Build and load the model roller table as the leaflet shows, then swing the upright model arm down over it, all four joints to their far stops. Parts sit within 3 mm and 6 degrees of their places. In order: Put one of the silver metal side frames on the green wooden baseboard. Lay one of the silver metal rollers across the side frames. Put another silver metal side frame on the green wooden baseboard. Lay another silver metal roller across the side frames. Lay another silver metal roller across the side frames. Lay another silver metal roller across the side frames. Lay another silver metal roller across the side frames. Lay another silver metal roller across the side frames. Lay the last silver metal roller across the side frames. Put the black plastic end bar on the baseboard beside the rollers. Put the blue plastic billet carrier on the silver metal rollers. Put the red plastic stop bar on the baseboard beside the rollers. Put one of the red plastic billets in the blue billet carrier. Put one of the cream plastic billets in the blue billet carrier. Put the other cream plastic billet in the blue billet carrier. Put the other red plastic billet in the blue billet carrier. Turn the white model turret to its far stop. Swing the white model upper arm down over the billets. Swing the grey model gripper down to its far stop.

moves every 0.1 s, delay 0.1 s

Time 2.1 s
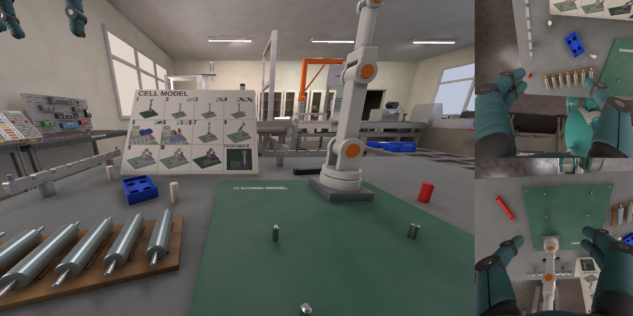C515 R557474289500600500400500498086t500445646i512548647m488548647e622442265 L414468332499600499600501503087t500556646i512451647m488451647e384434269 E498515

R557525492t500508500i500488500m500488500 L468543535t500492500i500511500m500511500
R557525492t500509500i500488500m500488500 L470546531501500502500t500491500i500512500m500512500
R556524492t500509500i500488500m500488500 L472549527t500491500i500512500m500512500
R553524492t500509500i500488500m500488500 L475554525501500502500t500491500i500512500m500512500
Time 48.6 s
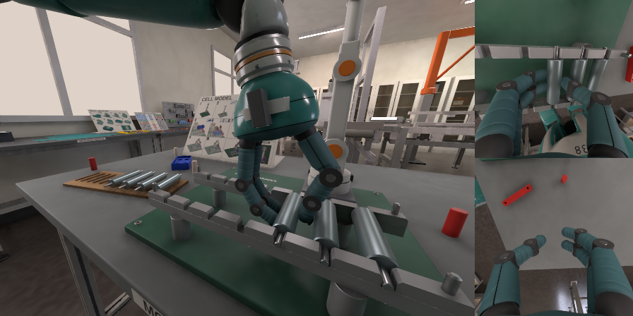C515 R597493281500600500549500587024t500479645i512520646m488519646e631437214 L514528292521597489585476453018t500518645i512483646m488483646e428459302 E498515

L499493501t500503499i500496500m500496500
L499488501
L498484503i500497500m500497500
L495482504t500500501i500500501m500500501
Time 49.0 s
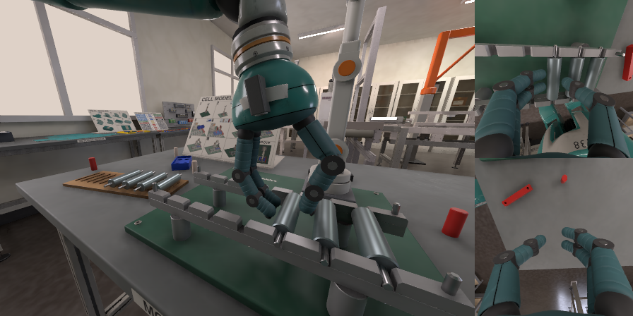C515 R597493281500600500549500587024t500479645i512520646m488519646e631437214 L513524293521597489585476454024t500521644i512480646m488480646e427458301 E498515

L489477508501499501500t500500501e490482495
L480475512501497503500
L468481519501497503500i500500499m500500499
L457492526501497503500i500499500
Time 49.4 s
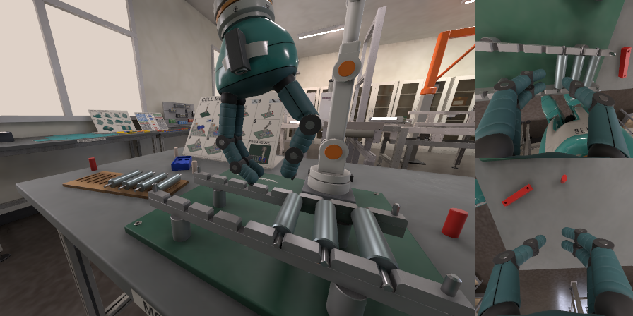C515 R597493281500600500549500587024t500479645i512520646m488519646e630437214 L507515297519598490587479456025t500521645i512480647m488480647e423451299 E498515

L451497531501496503500i500499500m500499500
L448499533501496504500t500501500
L448500533502496505500
L448500532502496504500e473498485
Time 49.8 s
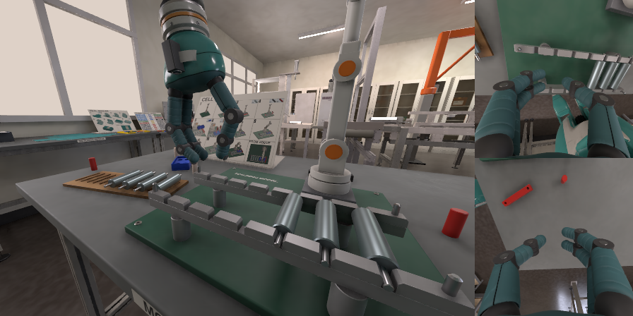C515 R597493281500600500549500587024t500479645i512520646m488519646e631437214 L485513311515599493590483460026t500522645i512479647m488479647e407451294 E498515

L447499533501496504500e474497484
L446499534501496504500
L447501533502496504500
L447503532502496505500
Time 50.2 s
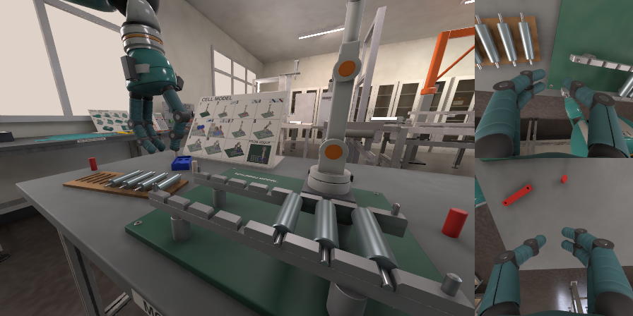C515 R597493281500600500549500587024t500479645i512520646m488519646e631437214 L462513325510599495593489465026t500522645i512479647m488479647e395451287 E498515

L448507531502496505500
L450512531502496504500
L453517530502496504500e494507497
L457520528502496504500e497507499
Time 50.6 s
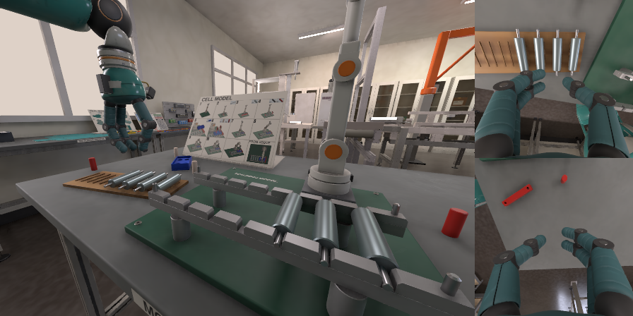C515 R597493281500600500549500587024t500479645i512520646m488519646e631437214 L440517339504600498596495471026t500522645i512479647m488479647e389453283 E498515

L467519522501497503500e500509502
L477516515501498502500e501508503
L488510508e500505501
Le499501499
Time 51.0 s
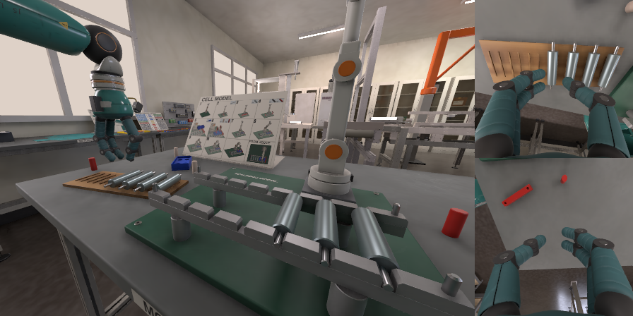C515 R597493281500600500549500587024t500479645i512520646m488519646e631437214 L427525347501600499597499475026t500522645i512479647m488479647e389457284 E498515

hold
hold
hold
hold
L500510500
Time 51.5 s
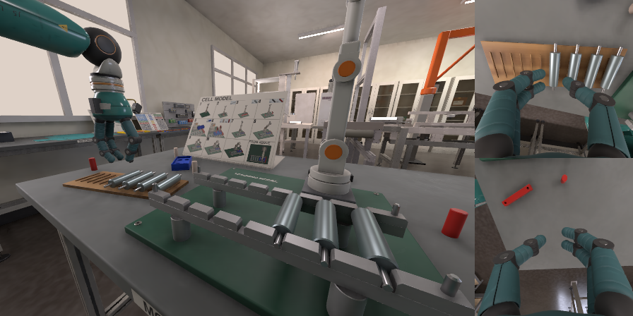C515 R597494281500600500549500587024t500479645i512520646m488519646e631437214 L426525348500600500597500475026t500522645i512479647m488479647e389457284 E498515

L500520500500500501500
L500525499
L500523499
L499520499
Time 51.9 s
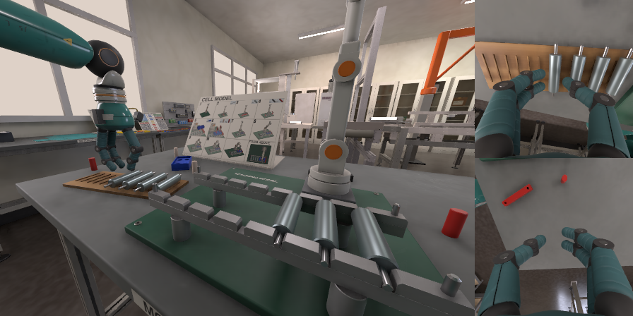C515 R597494281500600500549500587024t500479645i512520646m488519646e631437214 L427532348500600500597500475026t500522645i512479647m488479647e389460284 E498515

L499516499t500497500i500504500m500505500
L500510499t500496500i500505500
L501504500i500505500m500505500
L501502500t500496499i500503499m500504499
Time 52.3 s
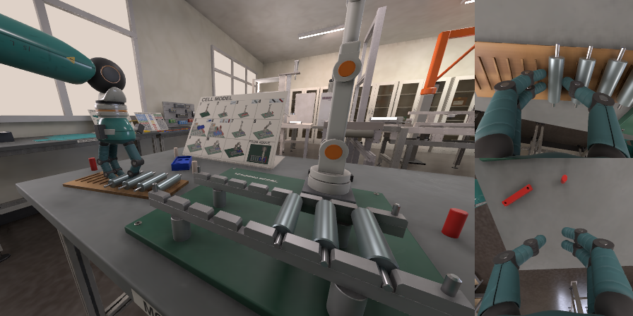C515 R597494281500600500549500587024t500479645i512520646m488519646e631437214 L426538347499600500597501475022t500521645i512481647m488481647e389463285 E498515

L500503500t500487495i500510496m500511496
Lt500479490i500515493m500516493
L500501500t500481491i500514494
Lt500480491i500516494m500516494
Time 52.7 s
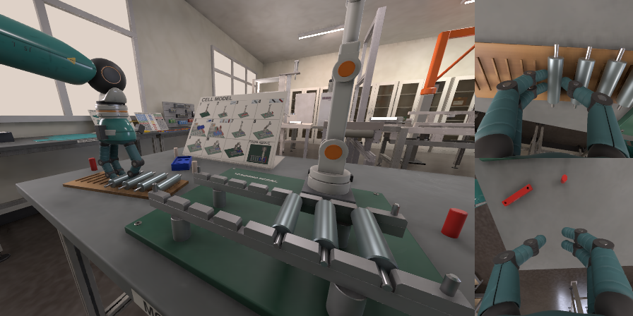C515 R597494281500600500549500587024t500479645i512520646m488519646e631437214 L426539347500600500597501475016t500518644i512484645m488484646e389463285 E498515

L500499500t500478490i500517493m500518493
L500493500t500477490i500518493
L501486500
L505479497500500499500t500478490
L510474494499501498500
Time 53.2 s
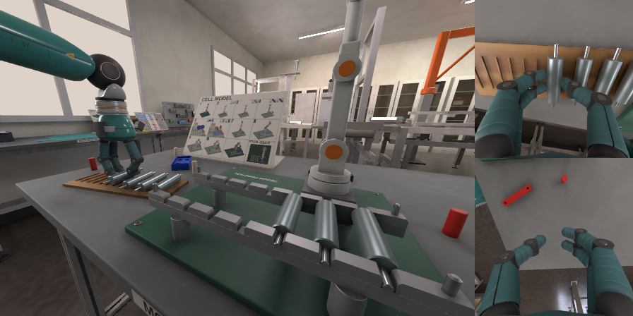C515 R597494281500600500549500587024t500479645i512520646m488519646e631437214 L427536347500600500597500475015t500517644i512484646m488484646e389462284 E498515

L518464490499503497500t500480490i500517493m500517493
L525457485498504497500e501480497
L534464478498504497500t500481492i500516494m500516494e503479498
L542475473498504496500e504486500
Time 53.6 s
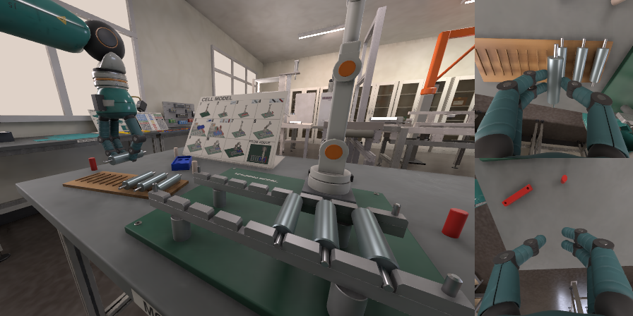C515 R597493281500600500549500587024t500479645i512520646m488519646e631437214 L434521343503600499596496471016t500517644i512484646m488484646e388456283 E498515

L548487468498504496500
L552495465498504496500
L555500466498504496500
L555500467498505495500
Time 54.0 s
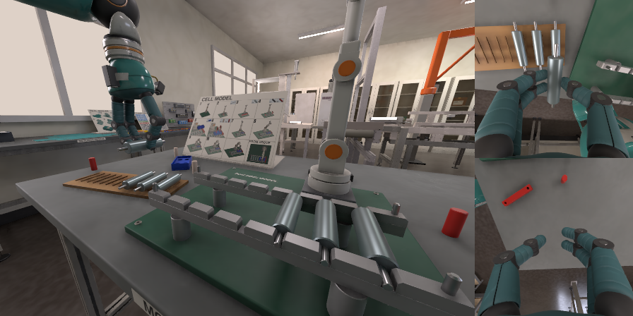C515 R597493281500600500549500587024t500479645i512520646m488519646e631437214 L454514329509600496593491466016t500517644i512484646m488484646e391452284 E498515

L554500468498505495500t500482492i500514494m500515494e521498514
L553501467498504496500i500514495m500514495
L553503467498504496500t500483493
L553505468498504495500
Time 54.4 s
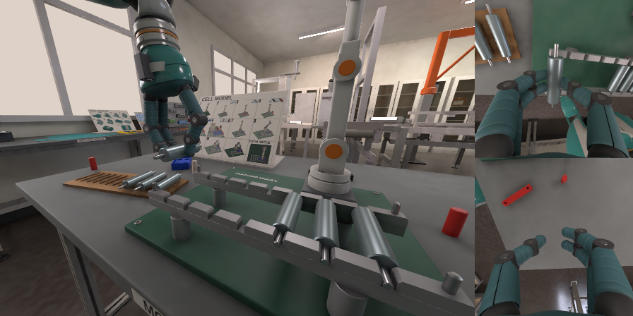C515 R597493281500600500549500587024t500479645i512520646m488519646e631437214 L478514315514599493590484460016t500517644i512484646m488484646e401451291 E498515

L550511470498504496500
L545516473499504496500e532507514
L534516478499503496500
L523513485499502497500
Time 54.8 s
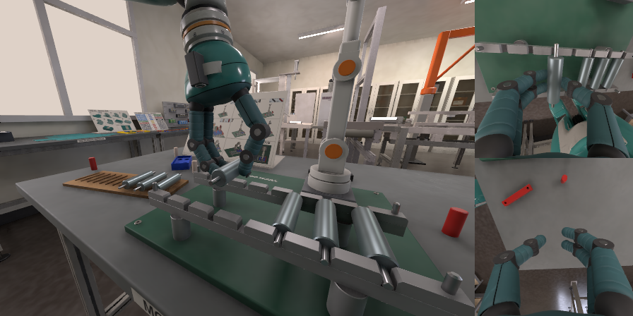C515 R597493281500600500549500587024t500479645i512520646m488519646e631437214 L499519301519598490587478455016t500517644i512484646m488484646e415454298 E498515

L511508492
hold
hold
hold
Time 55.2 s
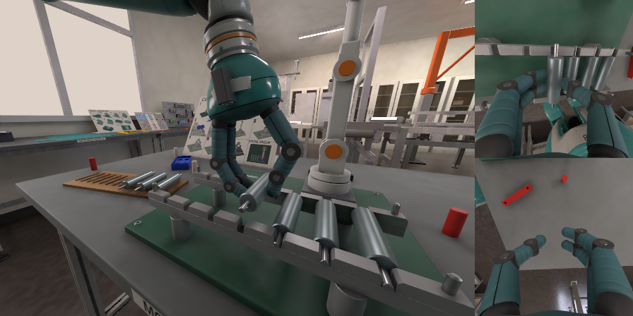C515 R597493281500600500549500587024t500479645i512520646m488519646e631437214 L506522297521597488585476454016t500517644i512484646m488484646e419456299 E498515

hold
L500501500
L500503499500501500500t500484493i500513495m500513495
L499505498
L499506498
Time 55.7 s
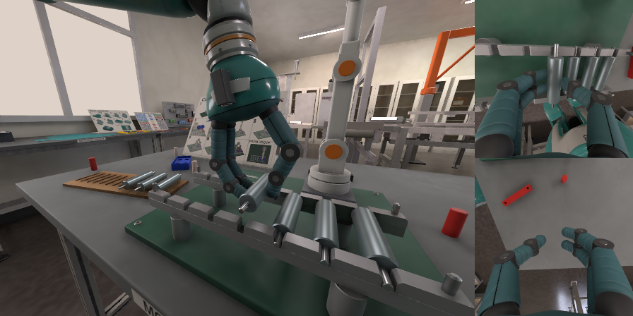C515 R597493281500600500549500587024t500479645i512520646m488519646e631437214 L506523297521597488585476453016t500517644i512484646m488484646e419456299 E498515

L500506499
L500505499
L500505500501500500500
L500505500
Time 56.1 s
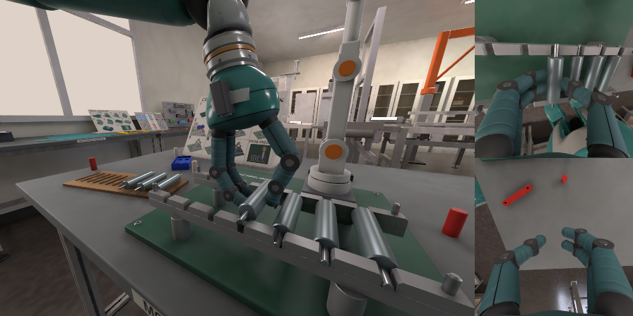C515 R597493281500600500549500587024t500479645i512520646m488519646e631437214 L505525296521597488585476453016t500517644i512484646m488484646e419458300 E498515

L500506499
L500505499
hold
hold
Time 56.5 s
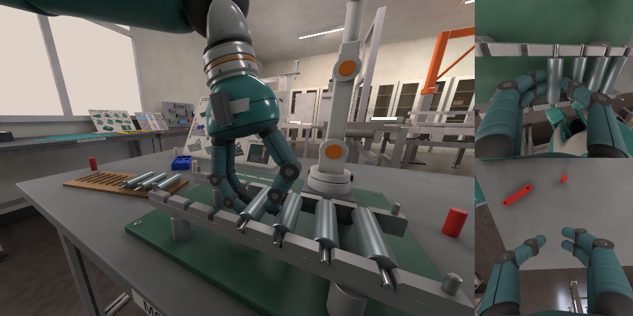C515 R597493281500600500549500587024t500479645i512520646m488519646e631437214 L505528296521597489585476453016t500517644i512484646m488484646e419459300 E498515

hold
L499500501t500491497i500508498m500508498
Lt500499500i500501500m500501500
L498500501t500501500i500499500m500499500
L498499501t500502500i500497500m500497500
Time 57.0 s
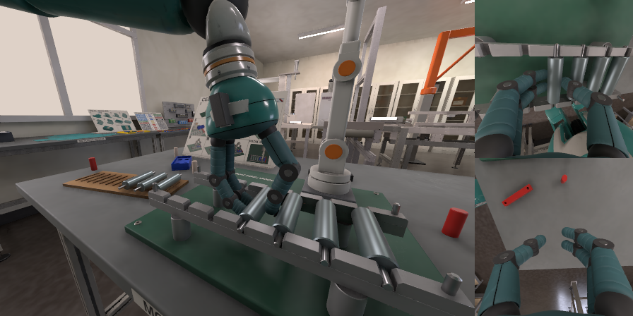C515 R597493281500600500549500587024t500479645i512520646m488519646e631437214 L505528296521597489585476453018t500519645i512484646m488484646e419459300 E498515

L499494501t500503500i500496500m500496500
L499488501
L498485501t500502500i500497500m500496500
L496483502500499500500i500497500m500497500
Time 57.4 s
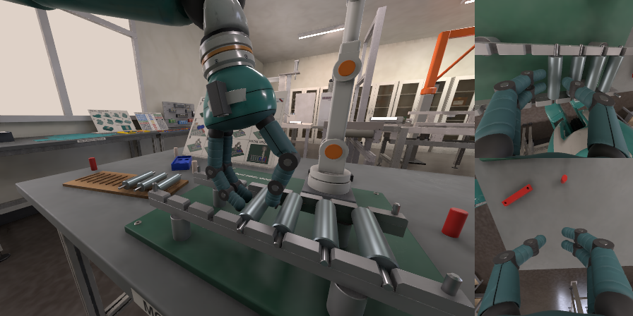C515 R597493281500600500549500587024t500479645i512520646m488519646e631437214 L504524297521597489585476453025t500522645i512480646m488480647e418458299 E498515

L491478506500498501500t500502500m500497500
L484475511501497503500t500500501i500500501m500501500
L474481519501497503500t500496499i500503499m500504499
L465491526501497504500t500499500i500501500m500501500e476491489
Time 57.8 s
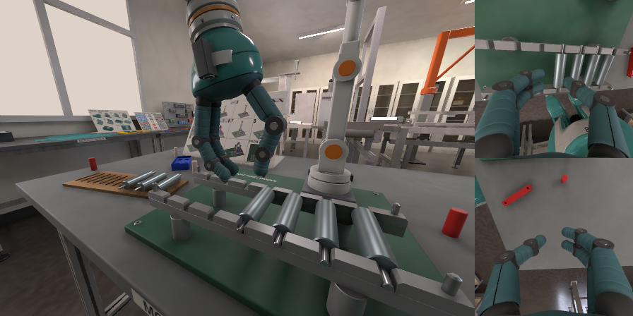C515 R597493281500600500549500587024t500479645i512520646m488519646e631437214 L499515301519598491587479455028t500523646i512478647m488478646e415453297 E498515

L458498530501496504500
L454499532502495504500
L452500532502495505500
L451500533502495505500
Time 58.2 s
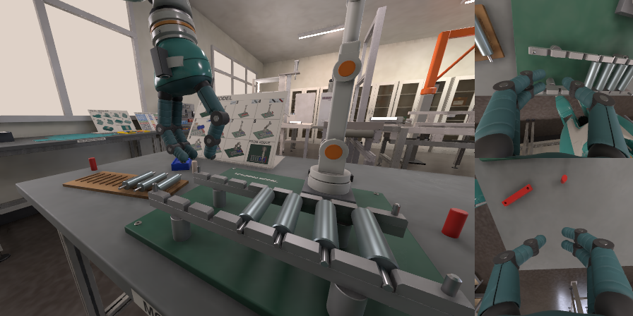C515 R597494281500600500549500587024t500479645i512520646m488519646e631437214 L480514314514599494591484461026t500522645i512479646m488479646e404451292 E498515

L452501535501495505500
L452503535501495505500
L452507534502495505500e488501492
L453511532502495505500e490501493
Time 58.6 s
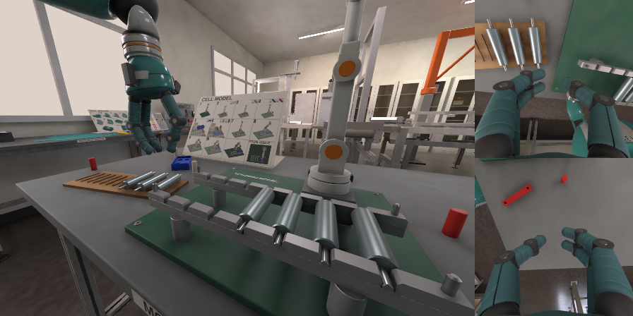C515 R597494281500600500549500587024t500479645i512520646m488519646e631437214 L459515329508600496594491467026t500522645i512479646m488479646e395452287 E498515

L457515530502496504500
L461519527502496504500
L469520522502496504500
L479517516
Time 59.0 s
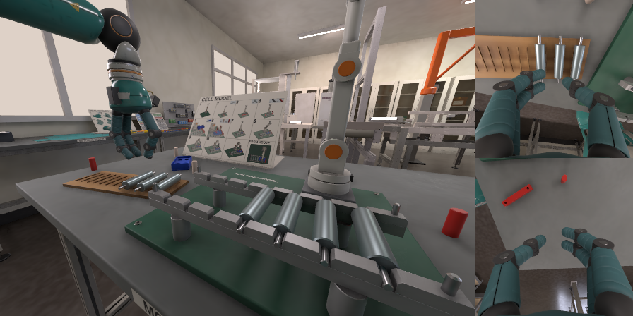C515 R597493281500600500549500587024t500479645i512520646m488519646e631437214 L441522341502600499596498474026t500522645i512479646m488479646e392454286 E498515

L490510509501499502500
L497503503
hold
hold
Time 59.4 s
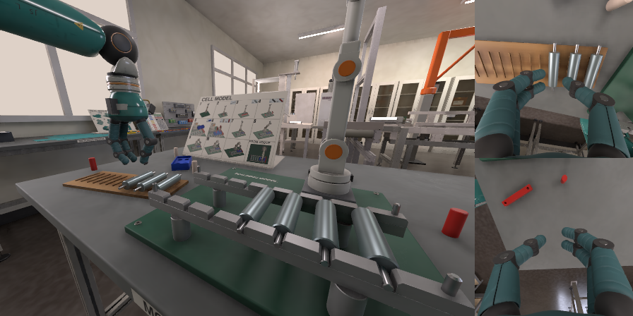C515 R597493281500600500549500587024t500479645i512520646m488519646e631437214 L437525345500600500597500475026t500522645i512479646m488479646e392457286 E498515

hold
L499510500
L498520500
L498524500
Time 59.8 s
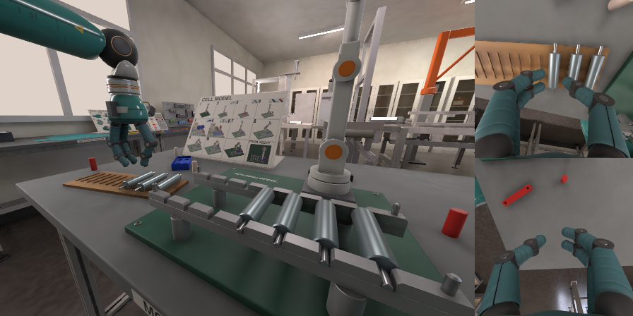C515 R597493281500600500549500587024t500479645i512520646m488519646e631437214 L437528345500600500597500475026t500522645i512479646m488479646e392457286 E498515

L499521501
L499519500
L500515500t500496500i500504500m500504500
L500509500i500505500m500505500
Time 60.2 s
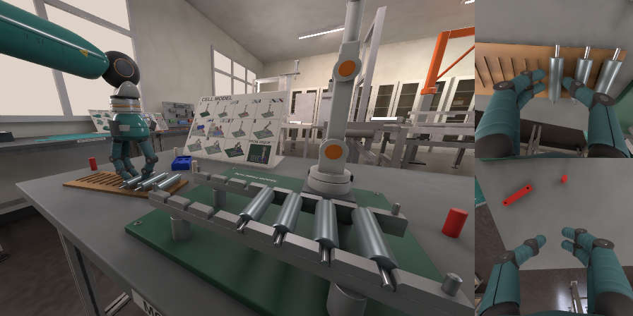C515 R597493281500600500549500587024t500479645i512520646m488519646e631437214 L436537345500600500597500475026t500522645i512479646m488479646e392462287 E498515

L500504500t500498500
Lt500495498i500503499m500503499
L499502500t500486494i500510496m500509496
Lt500479491i500514494m500514494
